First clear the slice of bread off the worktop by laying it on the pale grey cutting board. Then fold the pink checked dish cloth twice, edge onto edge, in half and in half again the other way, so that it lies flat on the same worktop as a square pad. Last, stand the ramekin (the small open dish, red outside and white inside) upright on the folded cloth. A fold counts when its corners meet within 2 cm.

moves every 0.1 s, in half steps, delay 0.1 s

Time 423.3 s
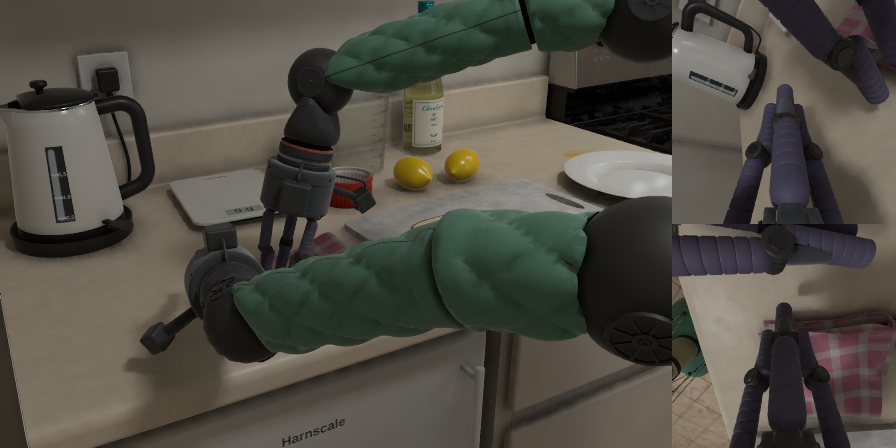C524 R479601443476596488418486555023e576520426 L460594441471520594586549516013e546549340

hold
hold
hold
R502508500
R502520502
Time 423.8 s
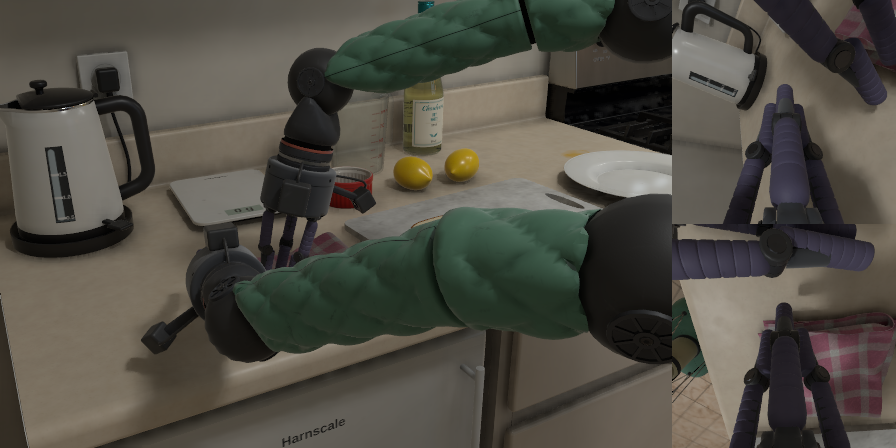C524 R479602443475596488418486555023e576521426 L460593441471520594586549516013e546548340

R504524502
R502518500
R502508498
hold
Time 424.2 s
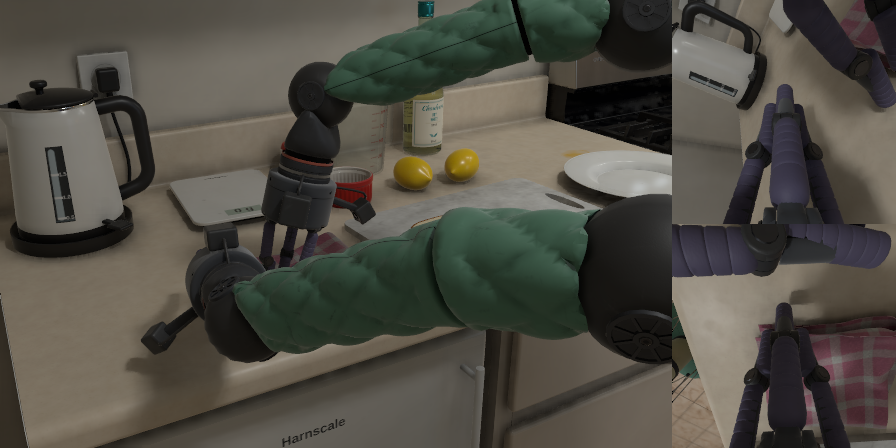C524 R479606444476596488418486555023e576523426 L460594441471521594586549516013e546548340

hold
R502500496
R502502498500500500493
R502502500
R504502502500500500490
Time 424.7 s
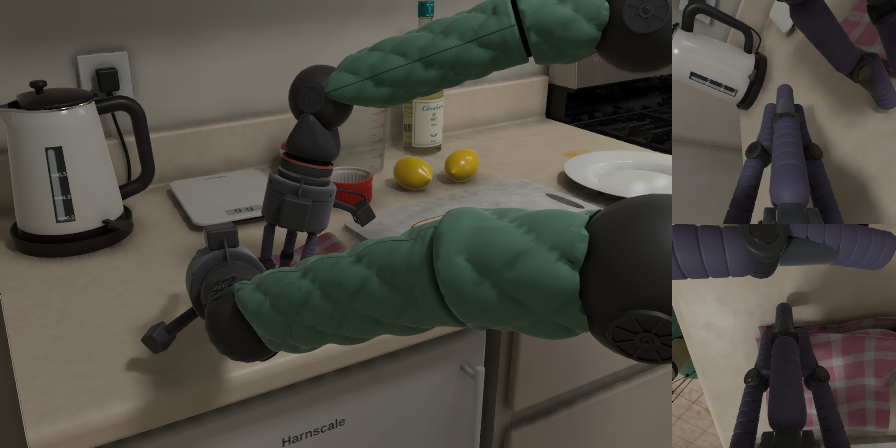C524 R479606444475596488418486555023e576524427 L460593441471520594586549516013e546548340

R506502505500500500490
R506500505500500500494
R506500503500500500494
hold
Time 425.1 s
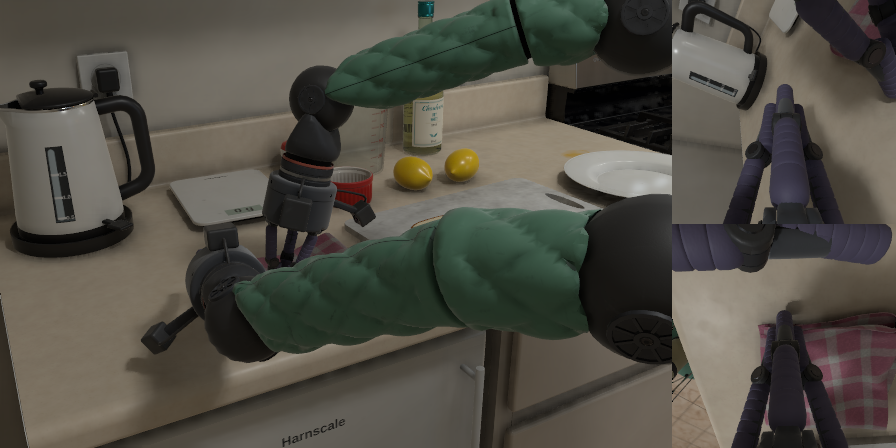C524 R479607445475596488418486555005e576524427 L460593441471520594586549516013e546549340

R502500498
hold
R502500498500500500490
hold
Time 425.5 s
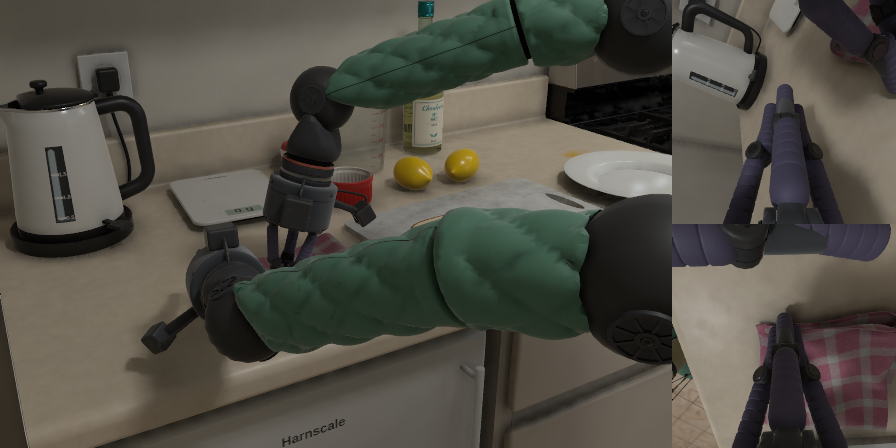C524 R479607445475596488418486555005e576524427 L460593441471520594586549516013e546549340

hold
R504490496
R506480497
R506472497
R504468498
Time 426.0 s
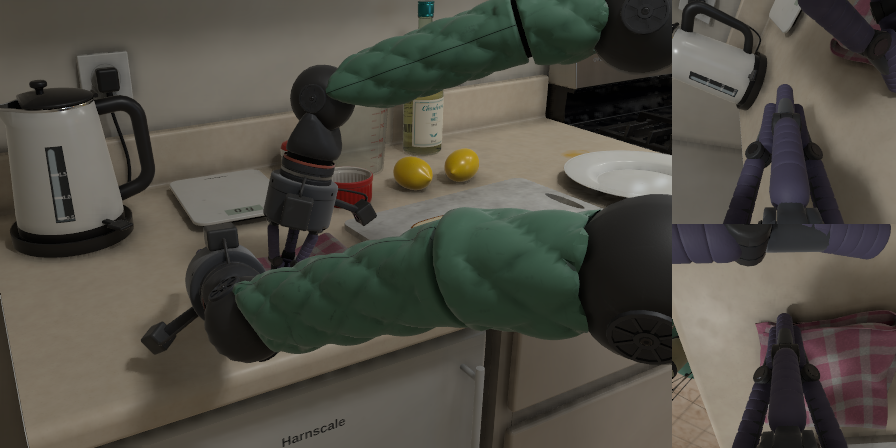C524 R479605445476596488418486555004e576522427 L460594441471520594586549516013e546549340

R504476498
hold
hold
hold
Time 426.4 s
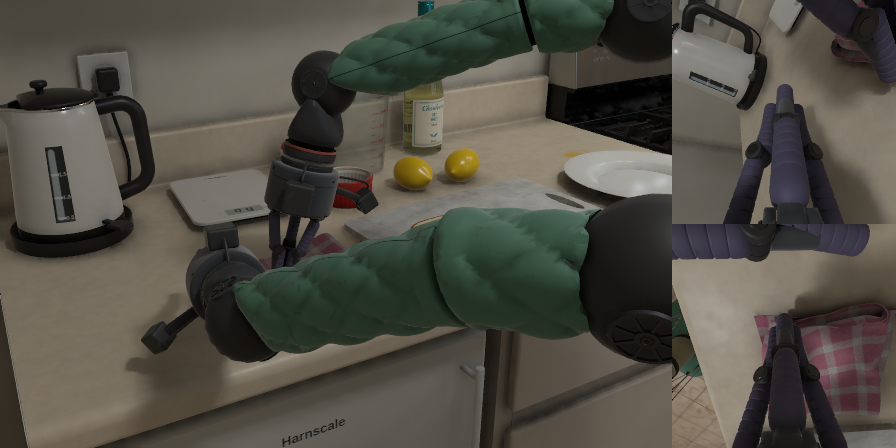C524 R480602445476596488418486555004e577521427 L460593441471520594586549516013e546548340

R501496494
R501498492500500500514
R501498488500500500508
R501496488502500500522
R499492488
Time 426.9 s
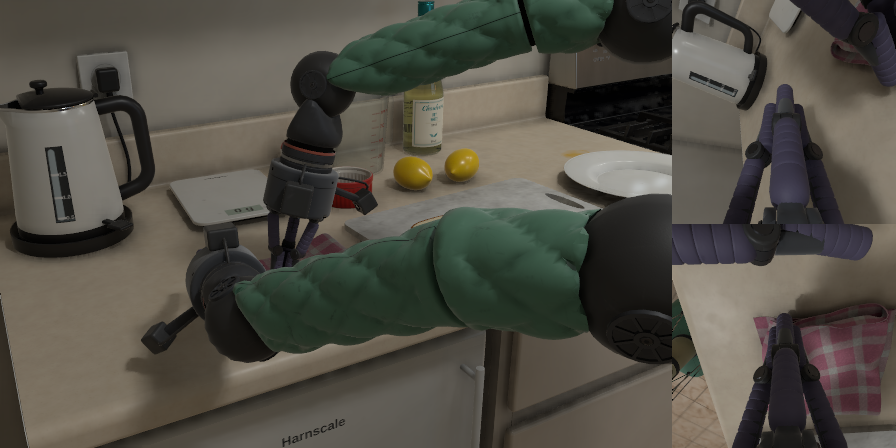C524 R479603444476596487418486555004e577521427 L460593441471520594586549516013e546548340

R497490488500500500521
R499488488
R501486490
R505478492
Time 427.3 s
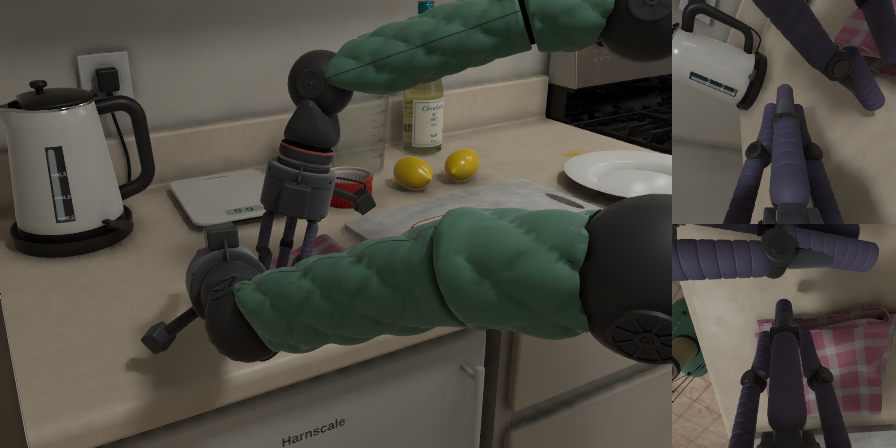C524 R479601442476596488417486555030e576520426 L460593441471520594586549516013e546548340

R505472494
R504476496
hold
hold
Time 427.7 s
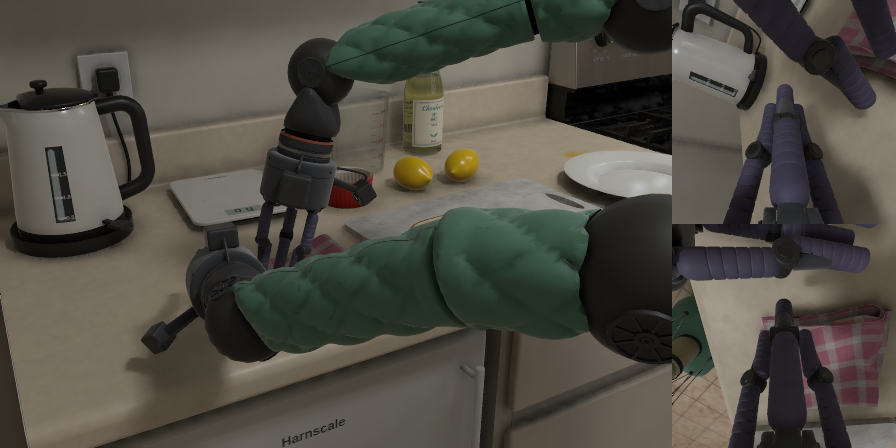C524 R479598442476596488418486555030e577518426 L460593441471520594586549516013e546548340

hold
R502496502512492499500 L497498492
R501494508522482498500 L494498485500498500500
R499494510530474497500 L488498479500496498500
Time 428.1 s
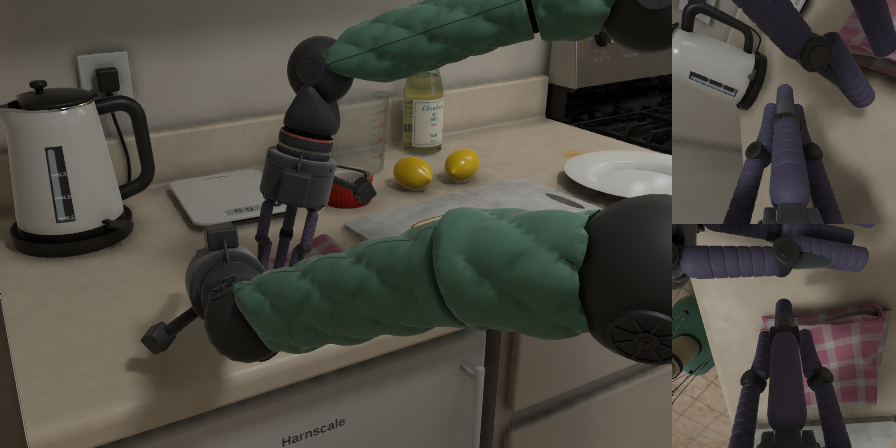C524 R479598443476597490416485552030e577518425 L459594441471521594586549516013e546549339

R499494512530472497500 L488498477500496498500
R499494512532472497500 L488498479500496498500
R499494512532472497500 L490498481
R499496510532472497500 L492496485
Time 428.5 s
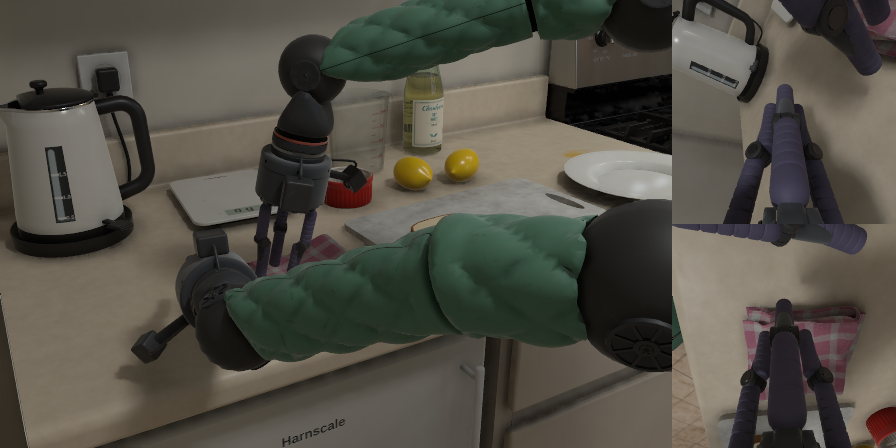C524 R478597445478598505408478533030e576517422 L457594438469521593586548518013e545549338

R499498512530472497500 L495496487500498500500
R499502512530472497500 L497496492
R499502512532472497500
R499502512532472497500
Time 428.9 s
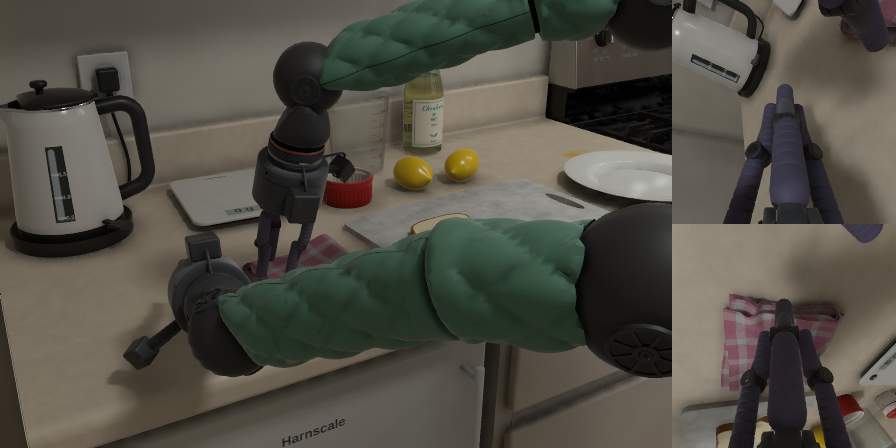C524 R477597447478596518404476514030e575516420 L455594436468521593586547519013e545549337

R499504512530472497500
R499512512526476497500 L504496496
R499520508522480498500e495530487
R502516504514488499500e495526491
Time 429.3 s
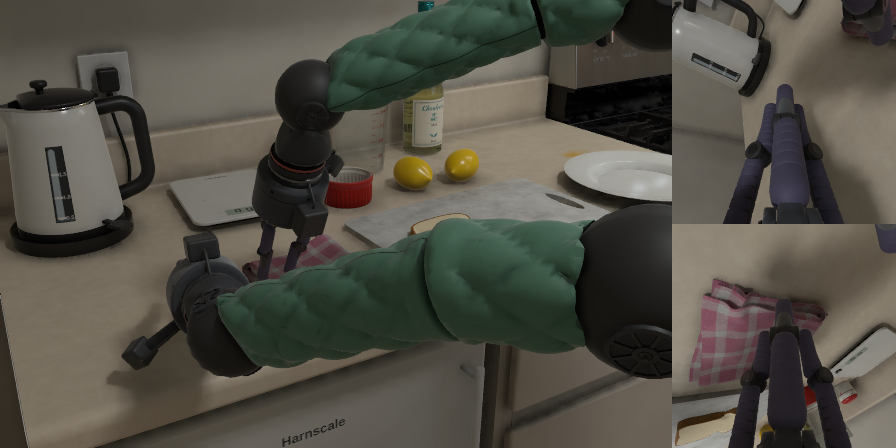C524 R476599450476591533403477491030e575518417 L455594436468521592586547519013e544549337

R502506500
hold
hold
hold
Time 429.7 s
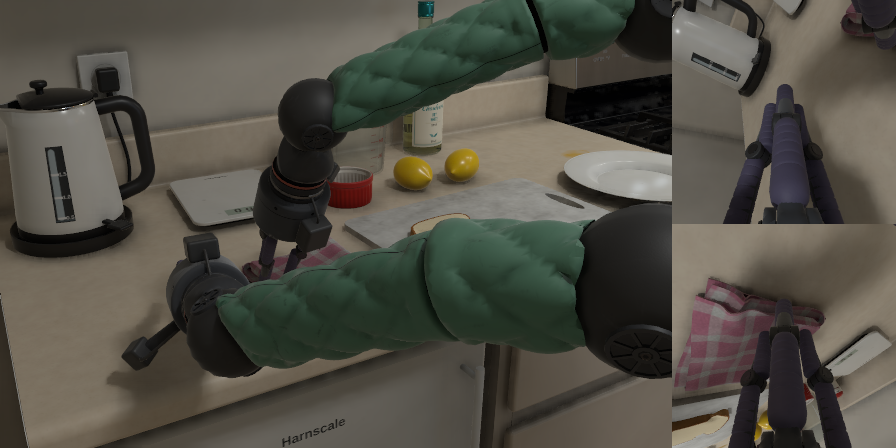C524 R476601450474590536403478487030e576519417 L455594436468521592586547519013e544549337

R498506500
R496514504
R496518504
R500516502500500500490
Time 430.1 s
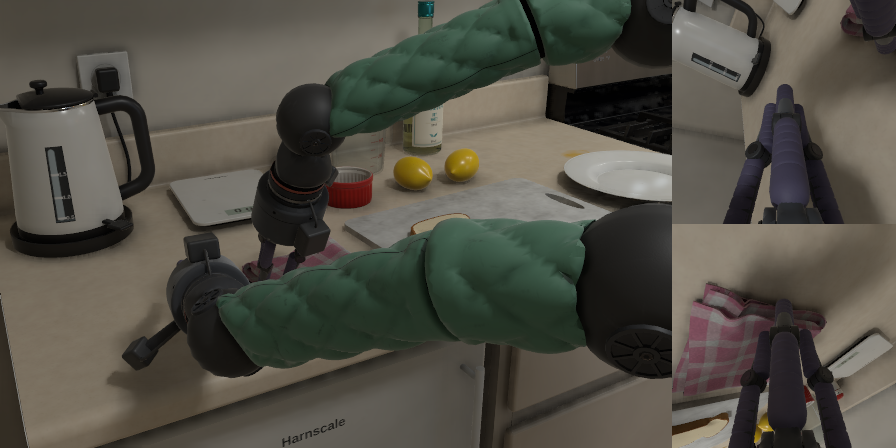C524 R475604451474590536403478487030e575521417 L455594436468521592586547519013e544549337

R504506500
R510502499502500500482
R512498497
R512500497500500500477
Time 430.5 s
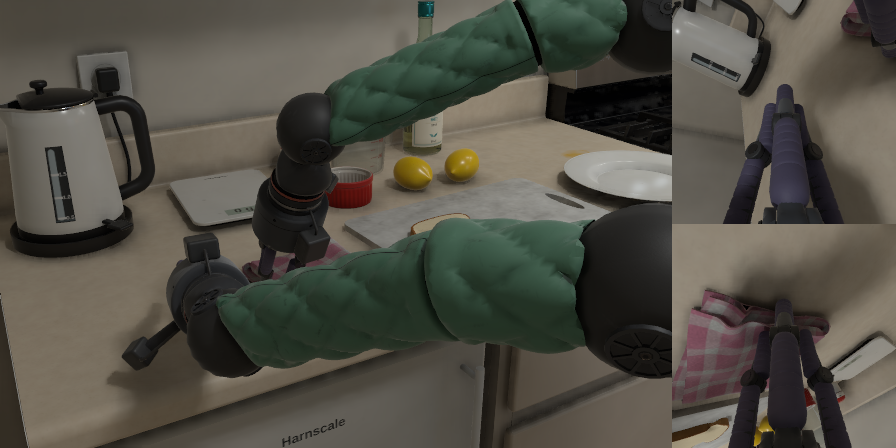C524 R476605451474590536403478487022e575521417 L455594436468521592586547519013e544549337

R510498499
R510500501
hold
hold
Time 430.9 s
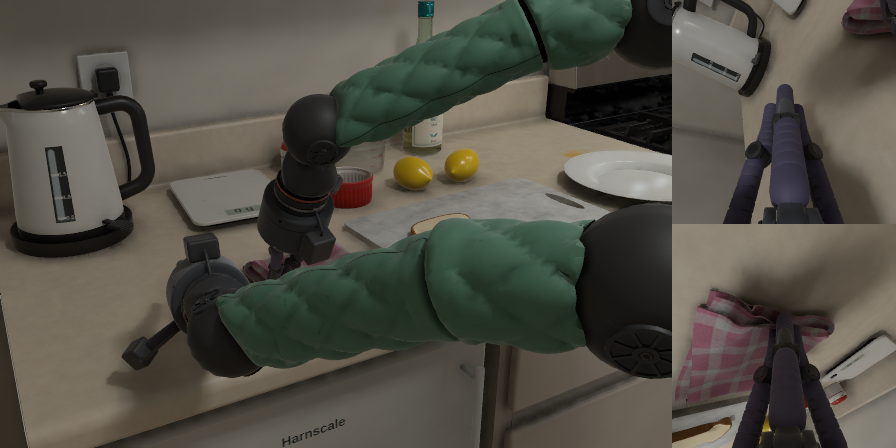C524 R477605451474590536403478487005e576520417 L455594436468521592586547519013e544549337

hold
hold
hold
R502498498
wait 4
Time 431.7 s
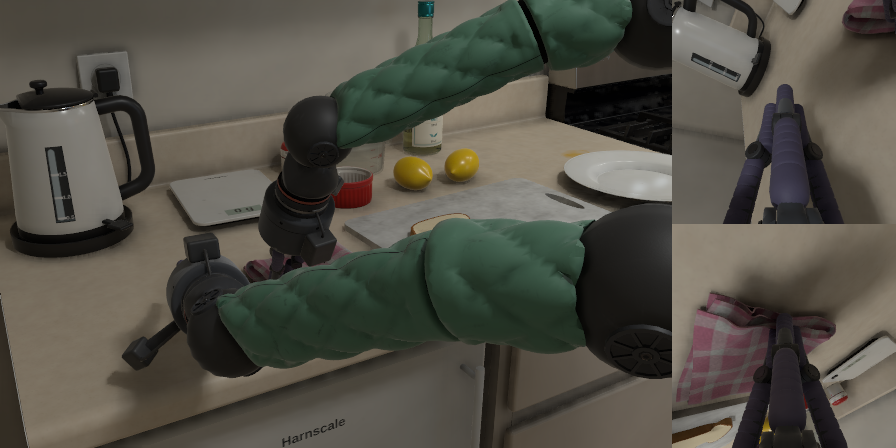C524 R477606451474590536403478487005e576520417 L455594436468521592586547519013e544549337

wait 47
R500490500
R498484500
R494482499
R490486501
R486492502
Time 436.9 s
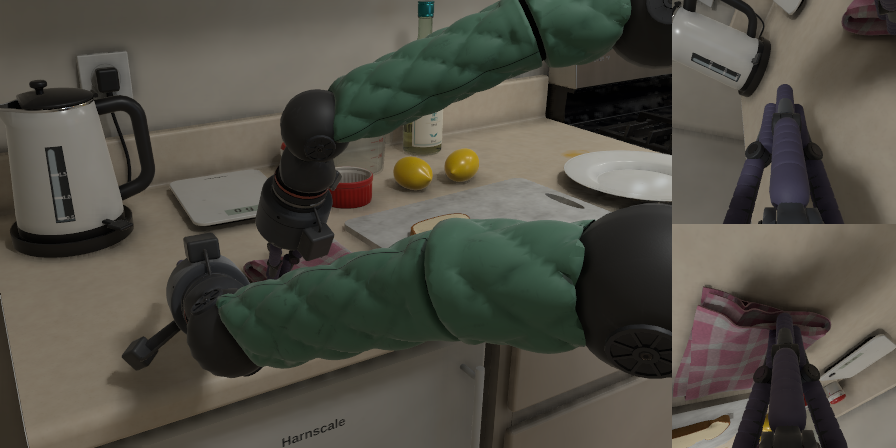C524 R476604452475590536403478487005e575520417 L455594436468521592586547519013e544549337

R486494502
hold
R498496500
hold
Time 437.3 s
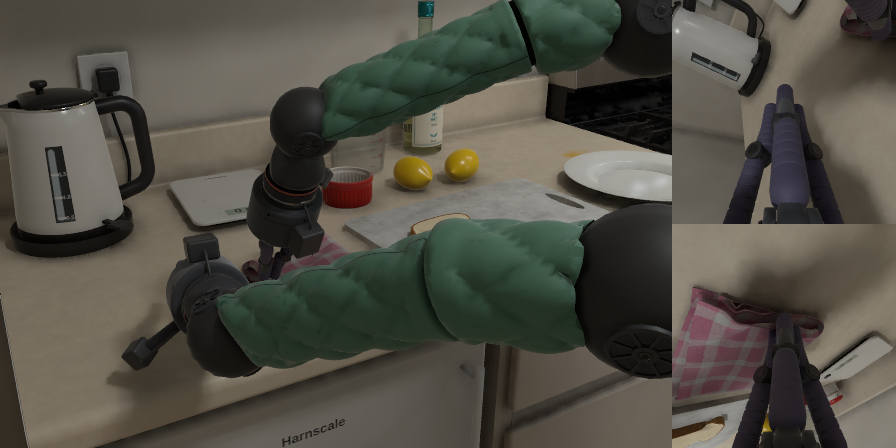C524 R474603452475590536403478487005e574522417 L455594436468521592586547519013e544549337

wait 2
R500498500
R498500500
R498504500
R500506498500500500508
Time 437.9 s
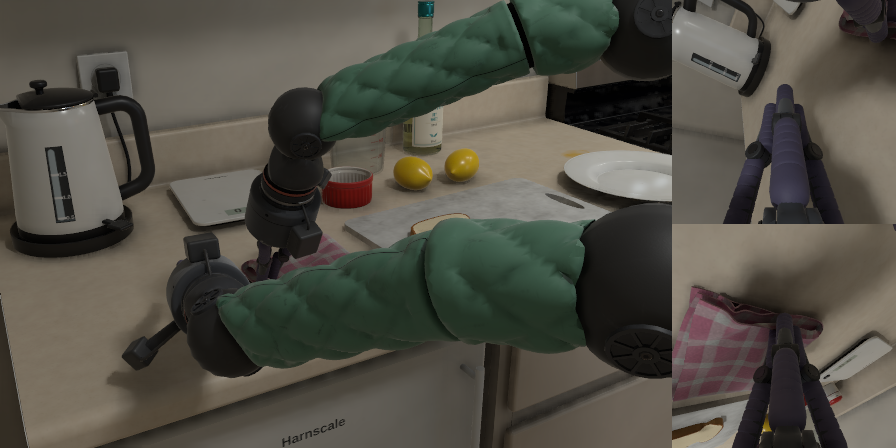C524 R473604453475590536403478487005e573523417 L455594436468521592586547519013e544549337

R498504498
R494500497500500500519
R490496495
R488492495502500500515
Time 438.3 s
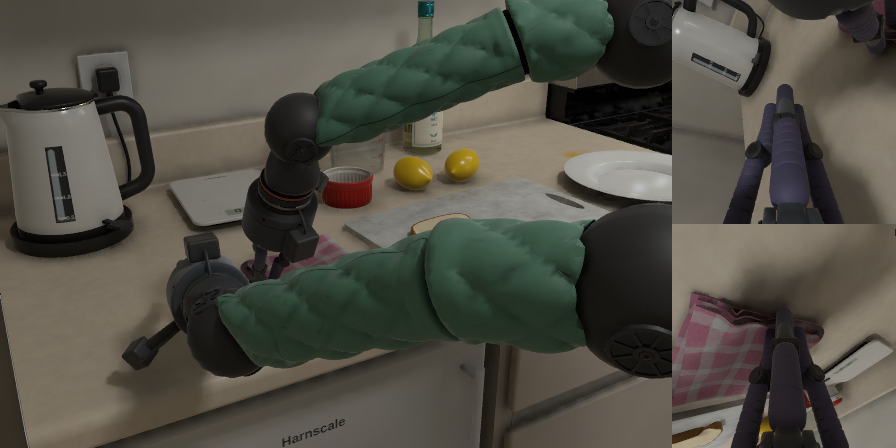C524 R472605452475590536403478487024e572525416 L455594436468521592586547519013e544549337

R492488495
R496482498
R498468498500500502500
R500458498
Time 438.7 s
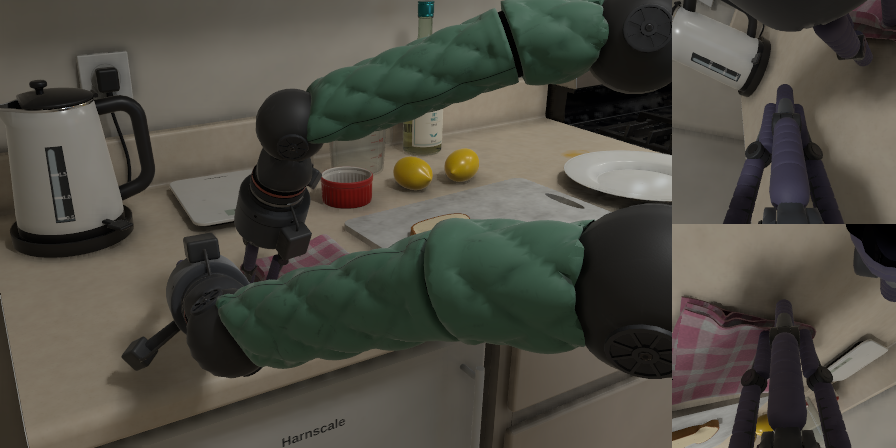C524 R470603452475590536403478487028e571525416 L455594436468521592586547519013e544549337

R500446498
R502446496
R502462496
hold
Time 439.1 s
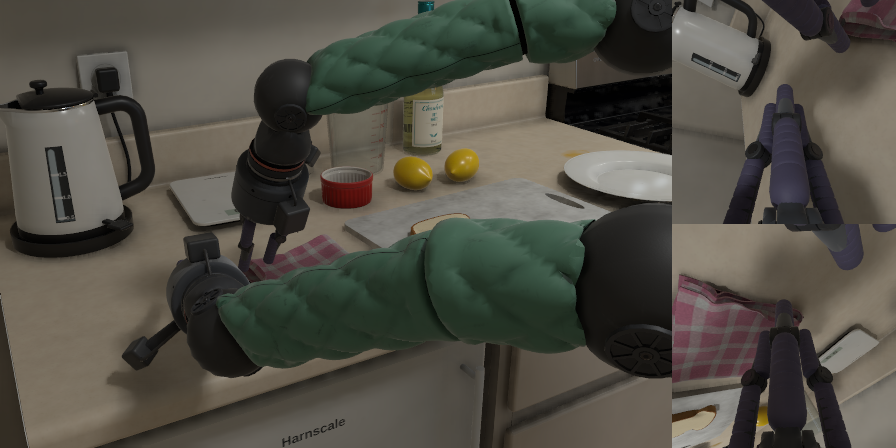C524 R470595452474590536403477487029e571521416 L455594436468521593586547519013e544549337

hold
hold
hold
R517478526500498500500 L512480477497498494515
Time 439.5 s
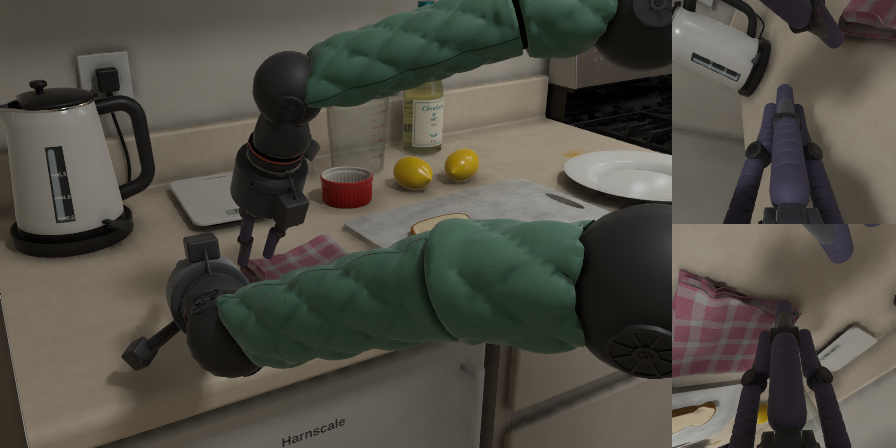C524 R470594452474590536403478487028e572520415 L455594436468521592586547519013e544549337

R533462552498496498500 L521466456491496489500
R548450578498494498505 L529452439486494484530
R559454587496494498500 L539454434482496482500
R564466595496494498500 L541458434480496482540
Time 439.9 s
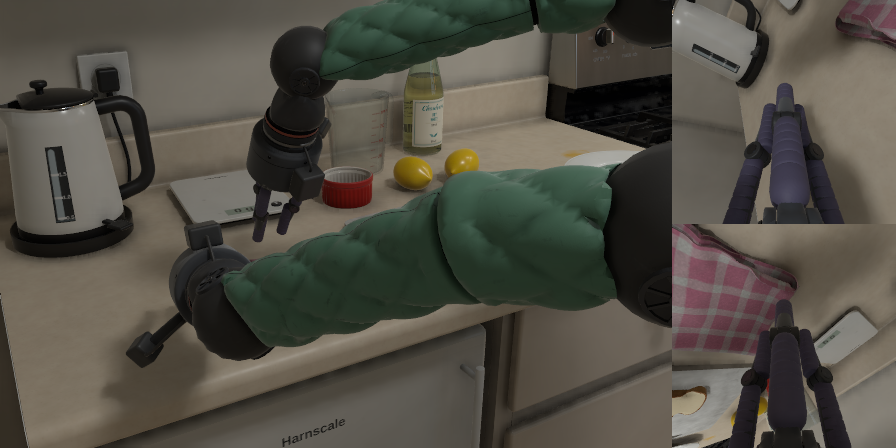C524 R477587464474590534404479484028e577513423 L459588427467530590589541518028e546533330

R566480602496492498500 L541466434480496482529
R565490604496492498511e538494554 L539472436482496482524
R569492606496492496500 L537474436482496482500
R569492606496492496500 L537472438482496482519
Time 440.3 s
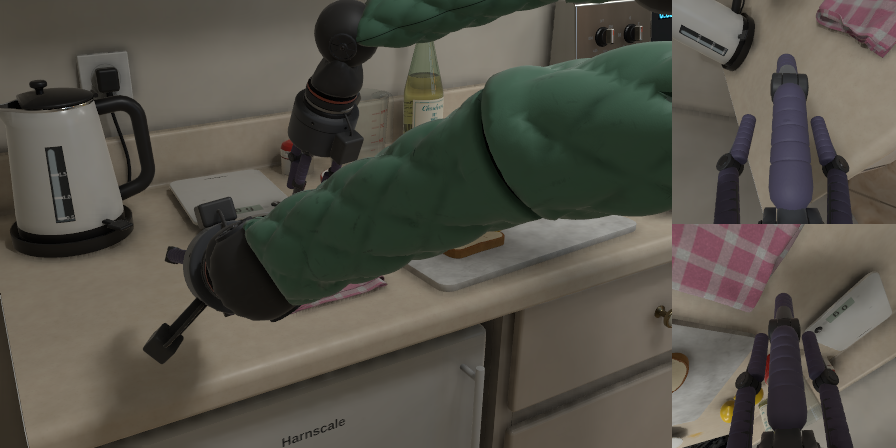C524 R487585480474591531404479480039e584509430 L465583417469542585592535517070e549519323

R569490608496492498500 L537470436482496482500
R569492608498492498506 L537472438482496482519
R569492608498492498500 L533474439482496482500
R566498602498492496505 L528476447484496484512
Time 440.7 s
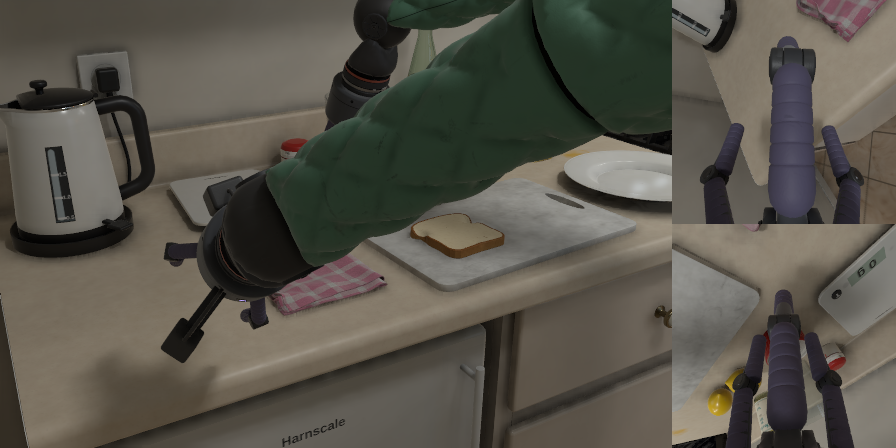C524 R499584500474592528405481476046e591508440 L471579406471554579595526517096e552505316

R558506595496494498500 L521482456487498487500
R549512586498494498500 L515488471493498491500
R544516577498494498500 L508494483
R534512558 L505496492498500498500
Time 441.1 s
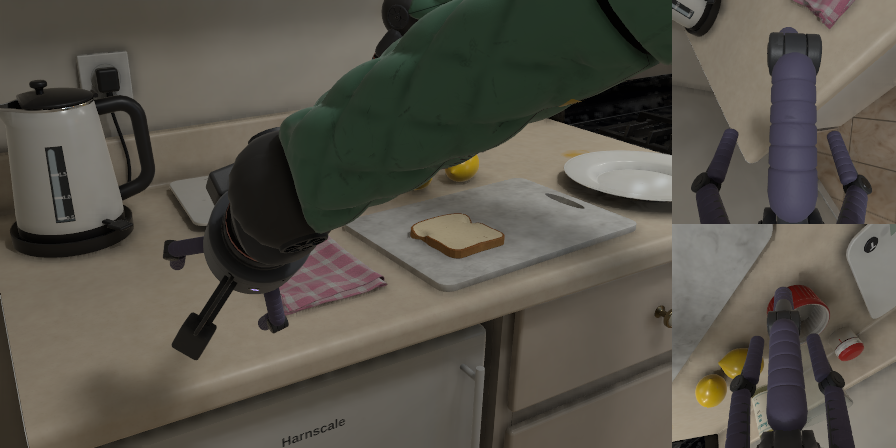C524 R510587519475594525406482471050e595513451 L474576399474561575596520517102e554496311

R523506531
R509498509
hold
hold
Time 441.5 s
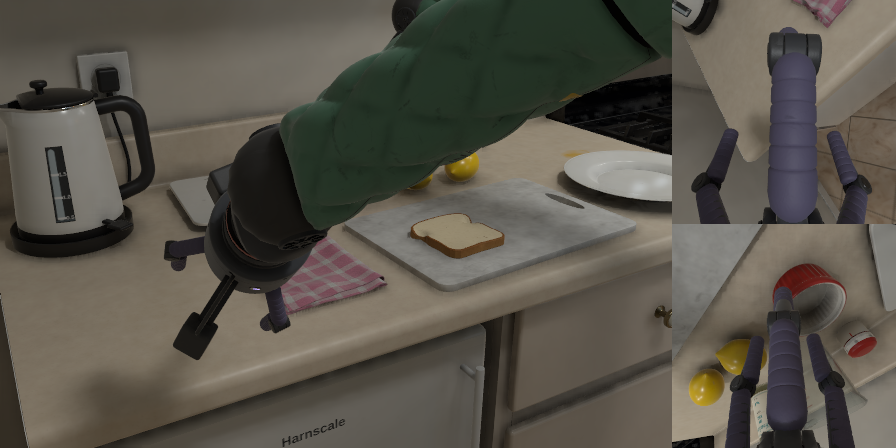C524 R512588523475594524406482471051e595515453 L474576399474561575597520517102e554496311

hold
hold
R502496496
L500498498
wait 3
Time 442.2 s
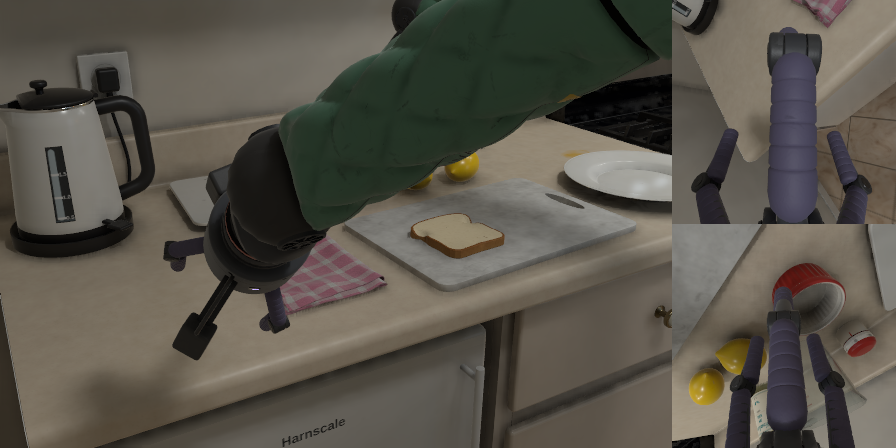C524 R512588523475594524406483471050e595515453 L474576399474561575597520517102e554496311

R492516503
R483536510
R480552514
R485552512
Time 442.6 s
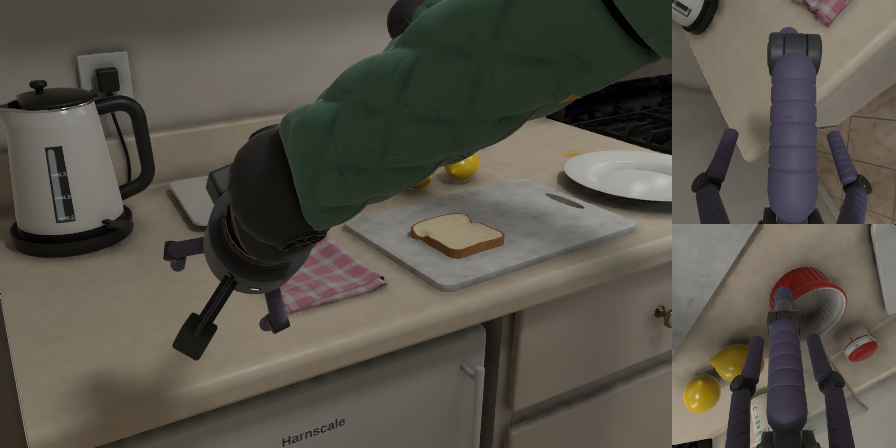C524 R510592525475594524406483471050e593519453 L474576399474561575596520517102e554496311

R489546511 L502496496
R491538507
R496524504
R500510500
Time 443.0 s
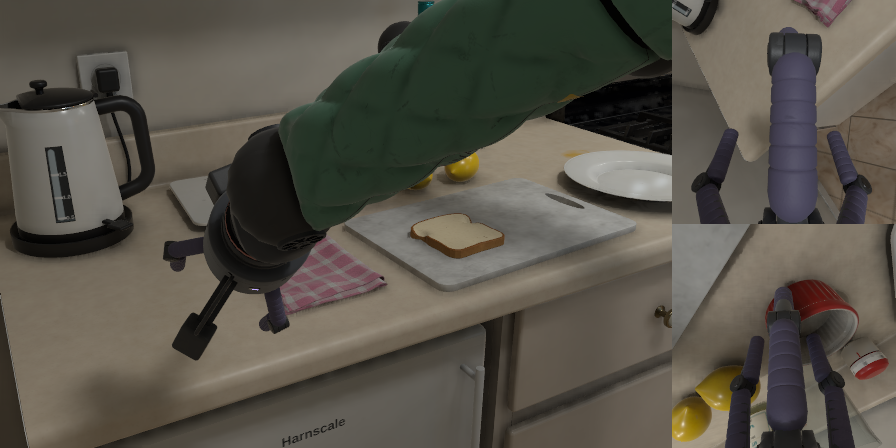C524 R507602527475594524406483471051e589532454 L474576399474561575596520517102e554496311

hold
R504496496500500500460
R502496496500500500460
R502496496500500500460
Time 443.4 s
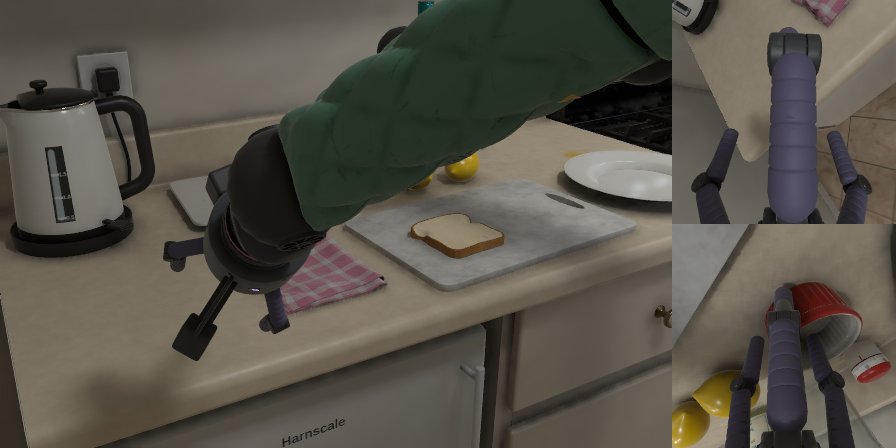C524 R507602527475594524406483471050e589533454 L474576399474561575596520517102e554496311

hold
hold
R505494494500500500460
R502494496500500500473
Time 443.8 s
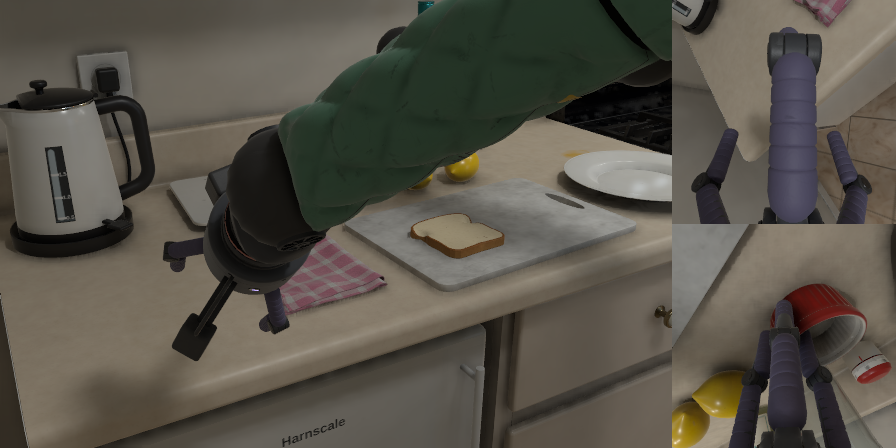C524 R507602527475594524406483471013e588533454 L474576399474561575597520517102e554496311

hold
hold
hold
hold
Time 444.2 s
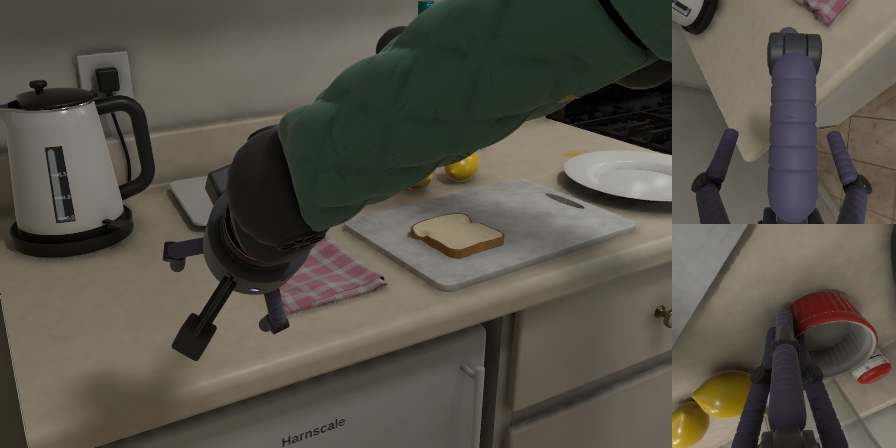C524 R507603527476594524406483471010e588533454 L474576399474561575597520517102e554496311

R504488496
R506480497
R513462487498500498500
R523446476494500495500
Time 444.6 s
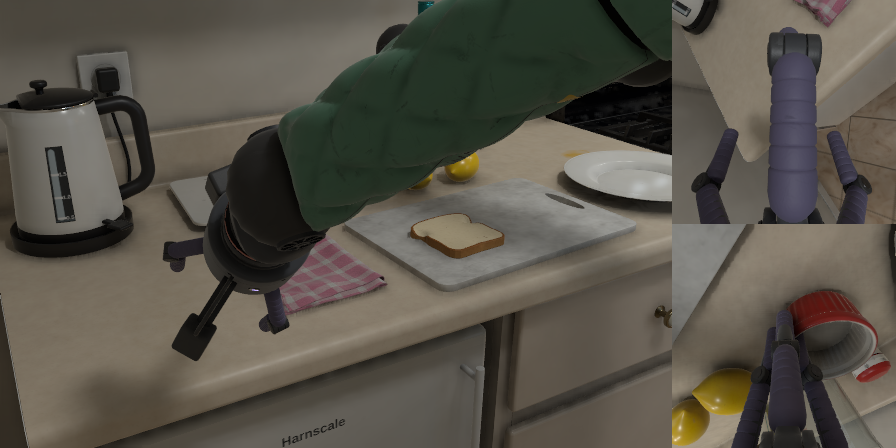C524 R508600527476594523406483471009e589531454 L474576399474561575597520517102e554496311

R527434469493500491500
R529434469491500491500
R521454476
hold
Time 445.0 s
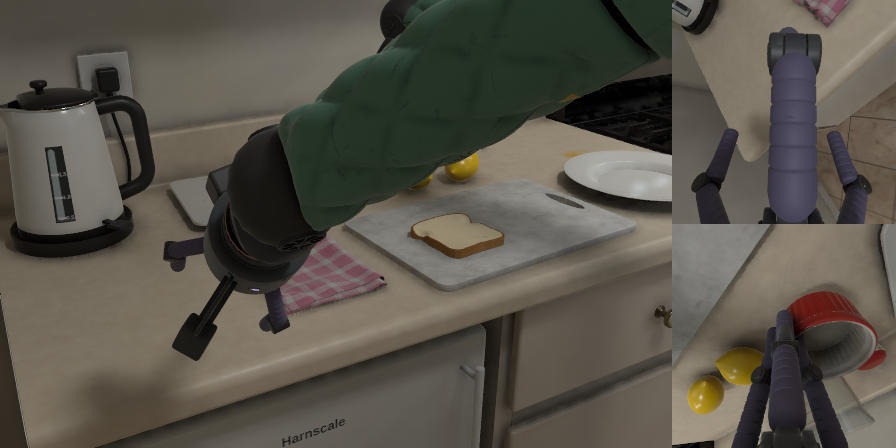C524 R512591523480596519405486472009e591523454 L474576399474561575597520517102e554496311

hold
R502496496
Re492518499
hold
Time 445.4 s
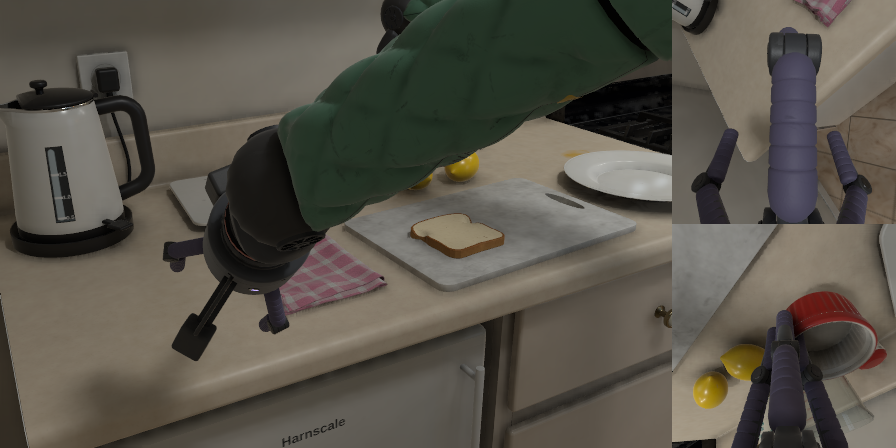C524 R512590523481596518405487472009e591522454 L474576399474561575597520517102e554496311

hold
hold
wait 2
R503494494
hold
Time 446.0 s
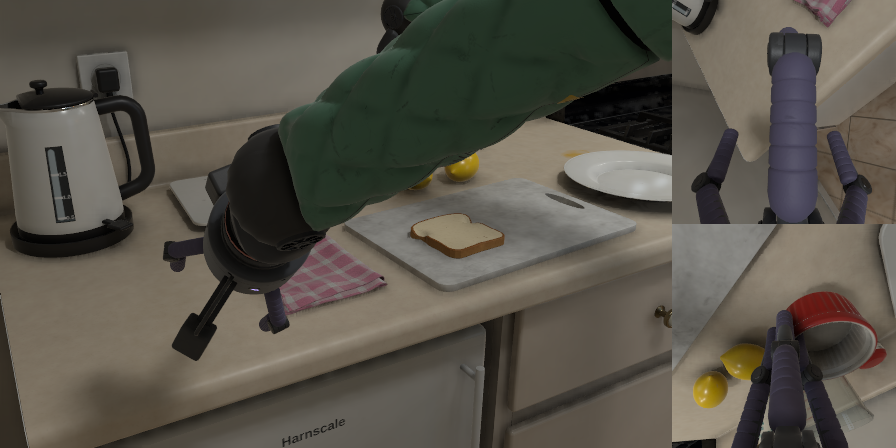C524 R512590523481596518405487472009e591522453 L474576399474561575597520517102e554496311

R503494494
hold
hold
R492494459498500498500
R480494419496500496500
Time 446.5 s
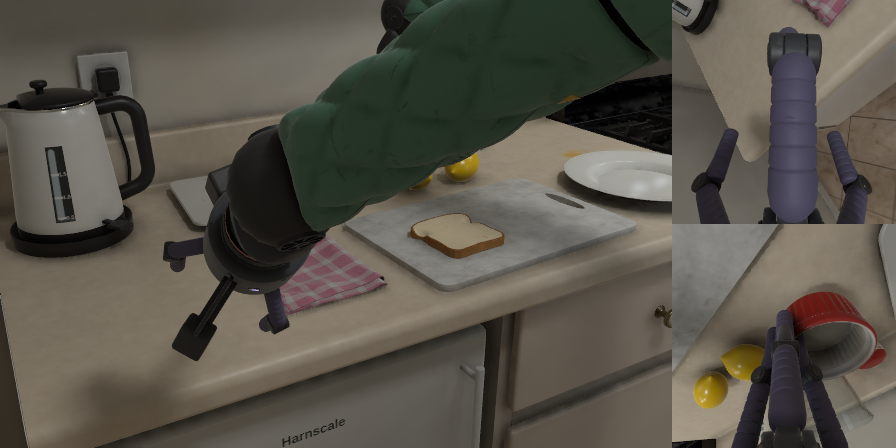C524 R512590522481596518405487472009e591521453 L474576399474561575597520517102e554496311

R474494387495500493500
R475494379495500493500
R479494379495500493500
R480494381495500493500
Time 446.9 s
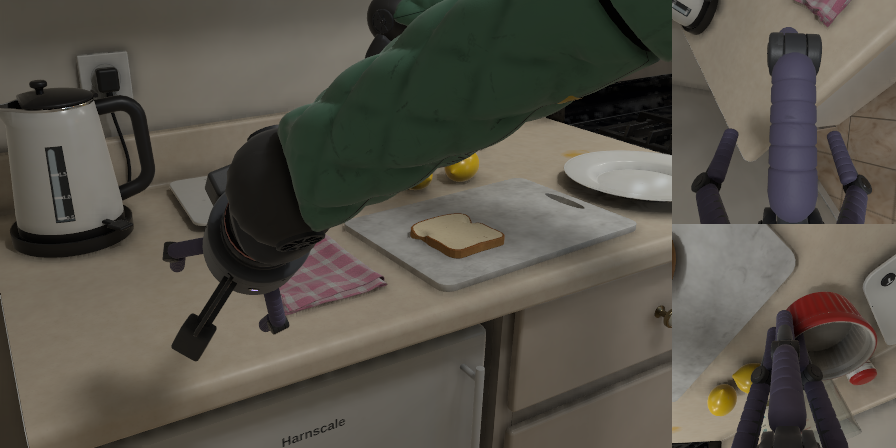C524 R507590503485598515404489472009e590513445 L474576399474561575597520517102e554496311

R478492381493500493500
R475492379493500493500
R471492376493498493500
R471494374493498493500
